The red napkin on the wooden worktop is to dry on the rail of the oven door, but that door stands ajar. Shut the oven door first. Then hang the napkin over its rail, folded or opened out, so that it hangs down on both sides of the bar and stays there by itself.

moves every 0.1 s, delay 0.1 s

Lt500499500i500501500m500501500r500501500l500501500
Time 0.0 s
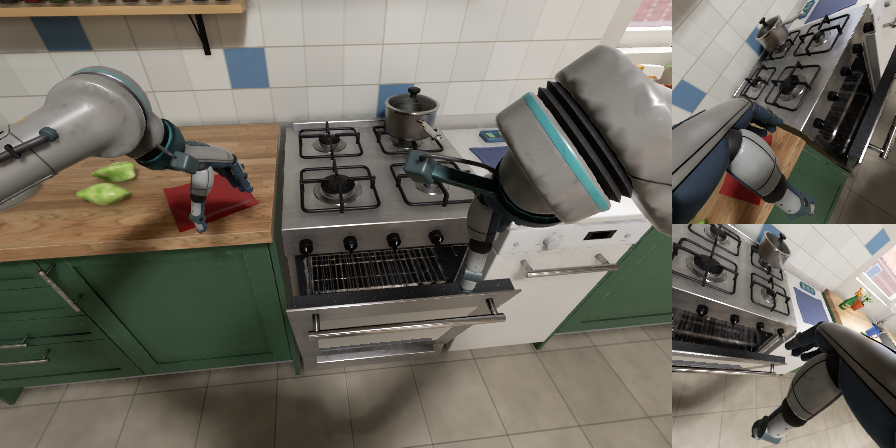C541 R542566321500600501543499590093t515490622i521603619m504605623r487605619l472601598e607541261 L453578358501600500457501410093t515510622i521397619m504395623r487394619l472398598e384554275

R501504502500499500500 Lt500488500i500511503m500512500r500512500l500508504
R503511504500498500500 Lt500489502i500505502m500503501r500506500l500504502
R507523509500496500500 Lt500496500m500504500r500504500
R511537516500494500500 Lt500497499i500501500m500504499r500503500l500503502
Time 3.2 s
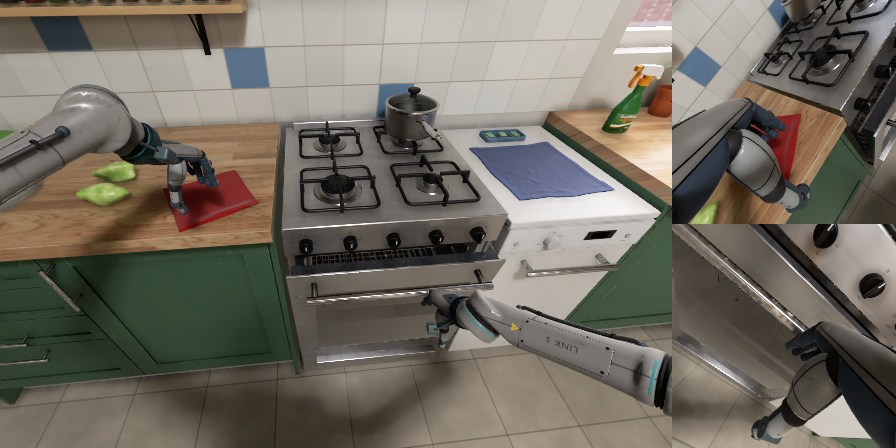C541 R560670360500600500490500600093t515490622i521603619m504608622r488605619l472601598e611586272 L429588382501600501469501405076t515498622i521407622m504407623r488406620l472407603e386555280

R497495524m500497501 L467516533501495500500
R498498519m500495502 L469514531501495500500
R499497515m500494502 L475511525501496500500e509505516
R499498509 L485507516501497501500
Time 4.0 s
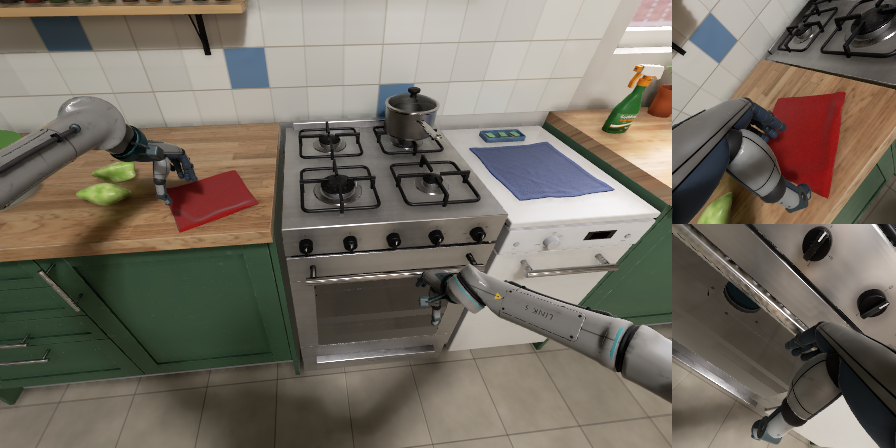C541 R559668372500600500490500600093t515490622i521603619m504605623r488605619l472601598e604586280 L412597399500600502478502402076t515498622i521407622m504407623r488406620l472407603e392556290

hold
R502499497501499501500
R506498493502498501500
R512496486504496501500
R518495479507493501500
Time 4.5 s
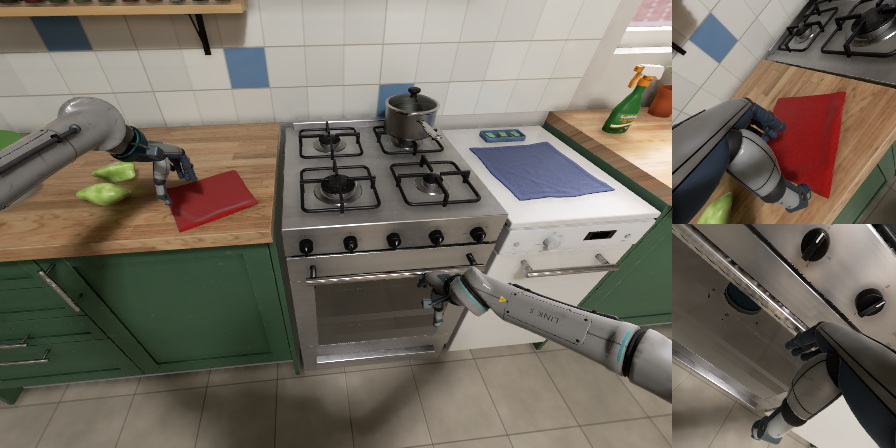C541 R560667371500600502489498599093t515490622i521603619m504605623r488605619l472602598e606586278 L412597399500600502478502402076t515498622i521407622m504407623r488406620l472407603e392556290

R522495480509491501500
R525497486511489501500
R524500494512488502500
R525502498512487502500
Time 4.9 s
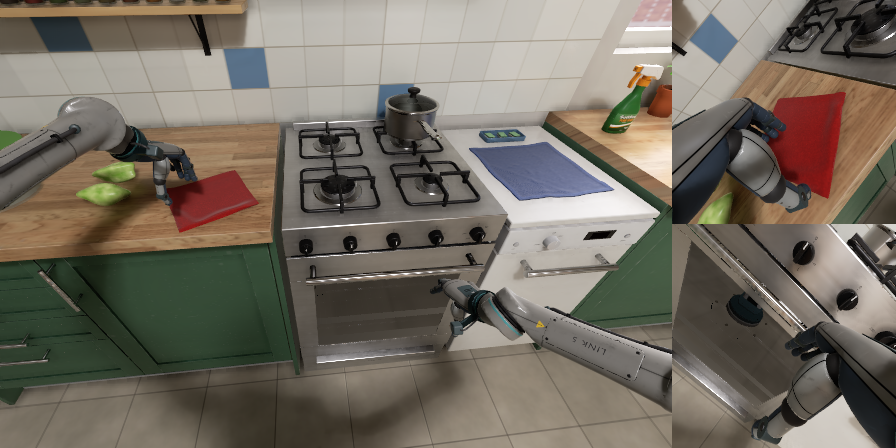C541 R569665364497599515476485596093t515490622i521603619m504605623r488605619l472602598e615585265 L412596399500600502478502402076t515498622i521407622m504407623r488406620l472407603e392556290

R525502501513487502500 L500503501
R524501503513487502500e500486502 L500507502
R525502502513487502500e498488507 L500515504
R524502501512487502500e498498505 L500524508
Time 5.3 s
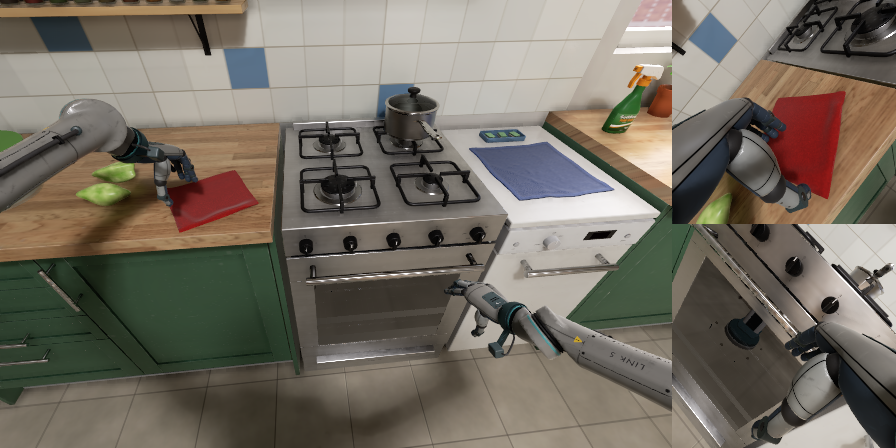C541 R580666364490594533459466585093t515490622i521603619m504605623r488605619l472602598e617582261 L412598399500600502478502402076t515498622i521407622m504407623r488406620l472407603e392556290

R525502502513487502500e498508503 L500530509
R524504502513487502500e496512506 L499531509
R524502502513487502500 L499528507
R523502502513487502500 L500521504
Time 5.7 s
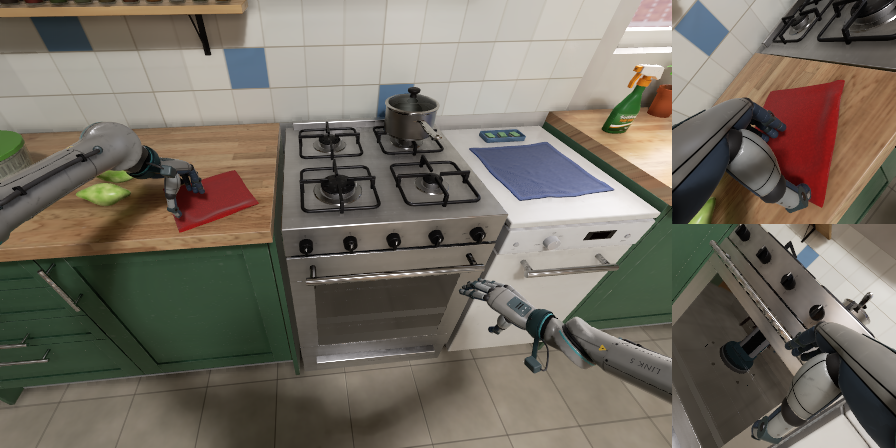C541 R590667365480586547444450567093t515490622i521603619m504605623r488605619l472602598e616583263 L412610403500600501478501402076t515498622i521407622m504407623r488406620l472407603e394559293

R523502502512487502500 L500515501
R521503502511488502500 L500511500
R516502501509491502500 L500509500
R510501500506495501500 L500506500
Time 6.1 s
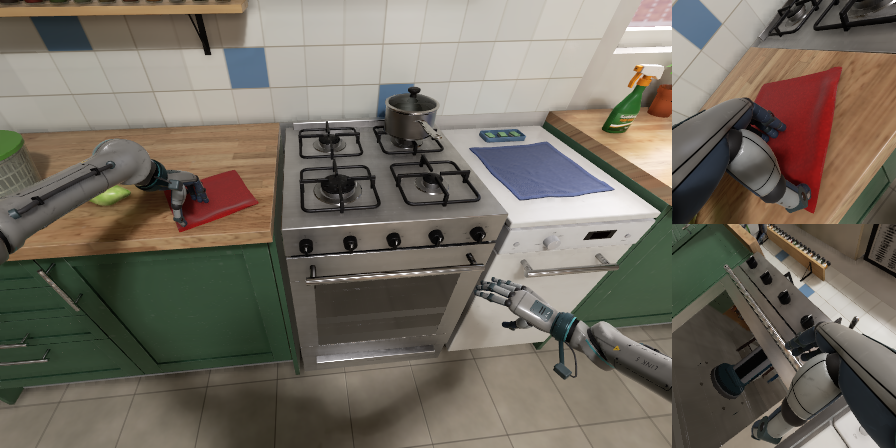C541 R600667367468576557435439545093t515490622i521603619m504605623r487605619l472602598e610593270 L412617404500600502478502402076t515498622i521407622m504407623r488406620l472407603e395561295

R505500500503497500500
R502500501501499500500
hold
hold
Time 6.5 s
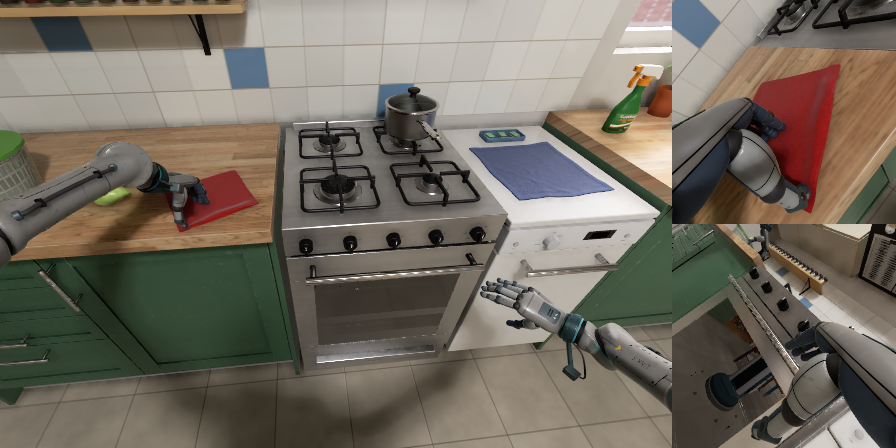C541 R603667367464572559433436537093t515490622i521603619m504605623r488605619l472602598e607598273 L412618404500600502478502402076t515498622i521407622m504407623r488406620l472407603e395562295

Lt501498500i500503501m500501500l500501500
L499503499t500495500i500510501m500505500r500504500l500504502
L499503498i500504501l500503501
Li500507500m500505500l500501500
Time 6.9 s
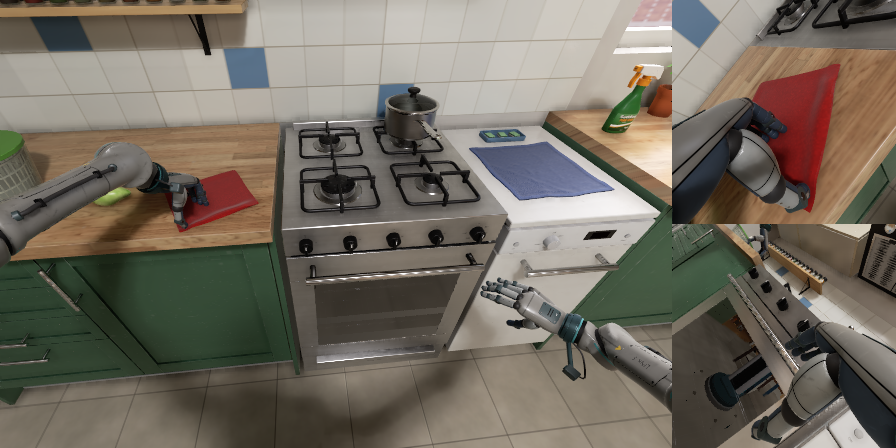C541 R603667367464572559433436538093t515490622i521603619m504605623r488605619l472602598e607598273 L412618404500600501478501402070t515496622i521413623m504410623r488408620l472409603e395562295

L499502498t501496500i500505500m500505500r500504500l500503501
L499502498i500504500m500505500l500504501
L499502498t501497500i500505500m500505500r500504500
L499502498t500496500i500505500m500505500r500504500
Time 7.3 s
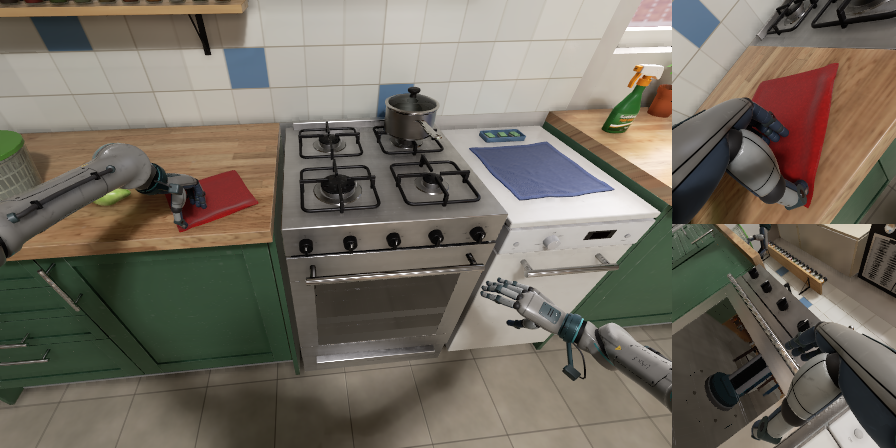C541 R603667367464572559433436538093t515490622i521603619m504605623r488605619l472602598e607598272 L412618403500600502478501402061t515493622i521418623m504416623r488412620l472413605e394561294

L499502498t500496500m500505500l500499500
L499502498t500496500i500505500m500505500r500504500l500498500
L499502498t501496500i500505500m500505500r500504500l500499500
L499502498t501496500i500505500m500505500r500504500l500503501
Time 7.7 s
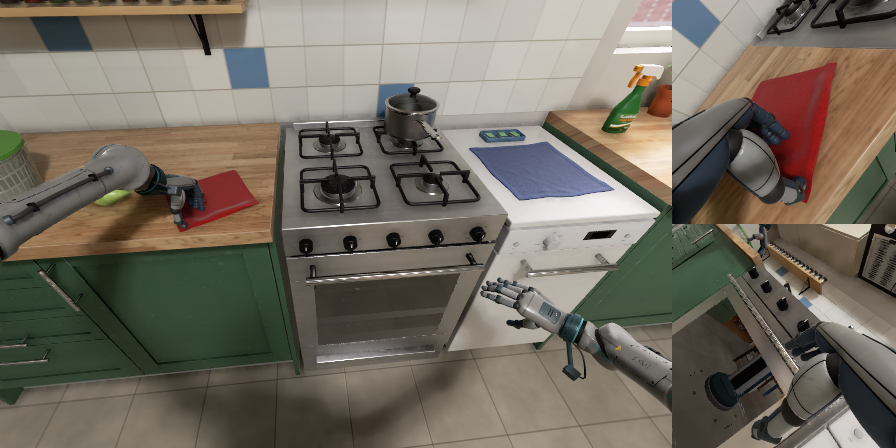C541 R603667367464572559433436538093t515490622i521603619m504605623r488605619l472602598e607598272 L412618402500600502478502402051t514489622i521424623m504421623r488417620l472412605e393561293

L499502498t501496500i500505500m500505500r500505500l500504501
L499502498t500496500i500505500m500505500r500505500l500504501
L499502498t500496500i500505500m500505500r500505500l500504501
L499502498t500496500i500505500m500505500r500506500l500501500
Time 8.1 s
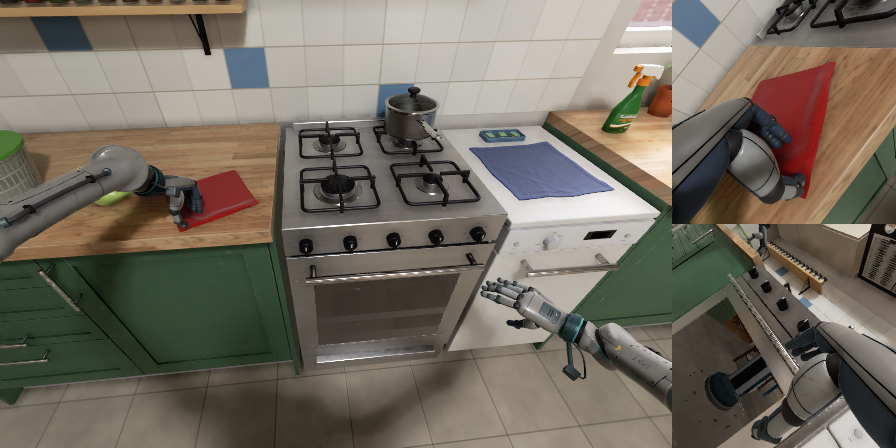C541 R603667367464572559433436538093t515490622i521603619m504605623r488605619l472602598e607598272 L411618401500600502478502402041t515485622i521430623m504427623r488423620l472416606e392561292

L499502498t501496500i500505500m500505500r500506500l500501500
Lt501496501i500505500m500505500r500506500l500501500
Lt500496500i500506499m500505500r500506500l500499500
Lt500495500i500506499m500505500r500506500l500502501
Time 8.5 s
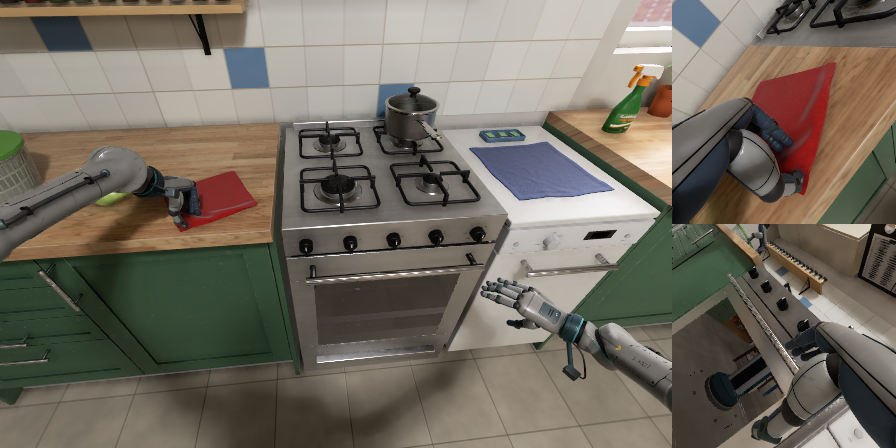C541 R603667367464572559433436538093t515490622i521603619m504605623r487605619l472602598e607598272 L411618400500600502478502402032t515482622i521436623m504433623r488430620l472418606e392561292

L499502500t500494500m500505500r500506500
Lm500505500r500506500
Lt500495500i500503499m500506500r500506500l500504501
Lt500495500i500504499m500506500r500506500l500505501
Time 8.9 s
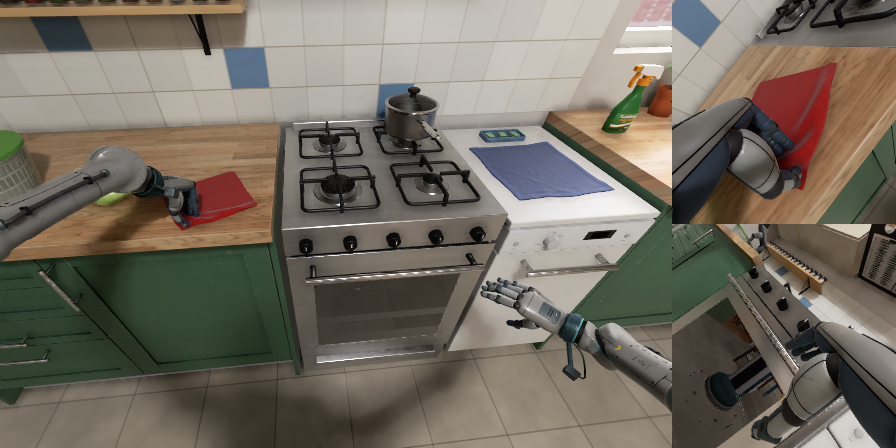C541 R603667367464572559433436538093t515490622i521603619m504605623r488605619l472602598e607598272 L411618400500600502478502402022t515477622i521441622m504439623r488437620l472419607e392561291

Lt500495500m500506500r500506500l500505501
Lt501495500i500498501m500506500r500506500l500505501
Lt501495500i500501500m500506500r500506500l500506500
L500501500t500495500i500503499m500506499r500506499
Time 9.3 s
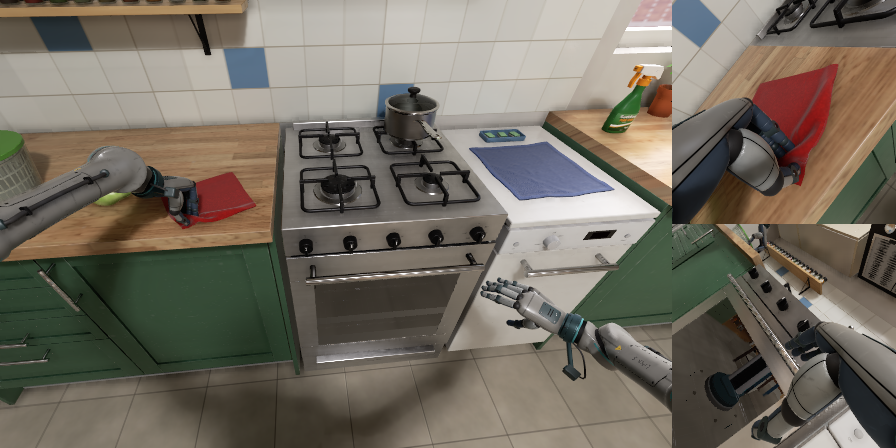C541 R603667367464572559433436538093t515490622i521603619m504605623r487605619l472602598e607598272 L411618400500600502478502402012t515472622i521443622m504446623r488444620l472426608e392561291

Lt500495500m500506499r500506499l500504500
L499501499t500495500i500503499r500505500l500506500
Lt500494500i500501500l500506500
Lt500494500i500494502l500505500
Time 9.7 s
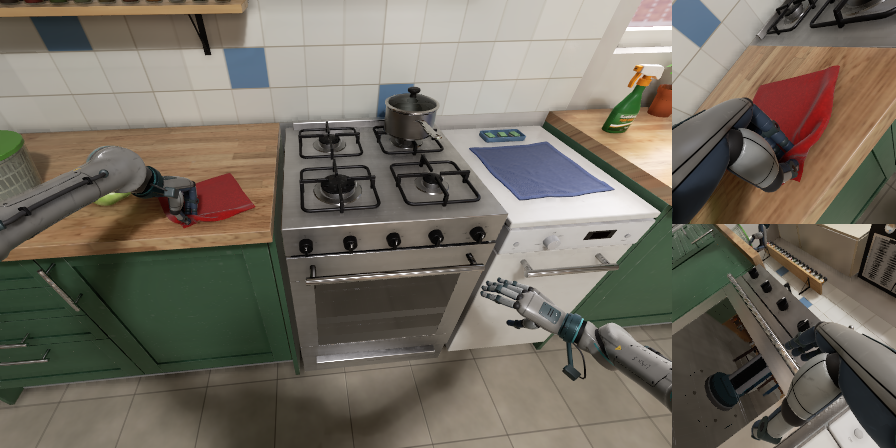C541 R603667367464572559433436538093t515490622i521603619m504605623r488605619l472602598e607598272 L411618400500600502478502402003t515467622i521447620m504451623r488451620l472433608e391561291

Lt500493500i500501500l500505500
Lt500493500i500504499l500504500
Lt500494499i500504498l500504500
Lt500497499i500505499l500504500
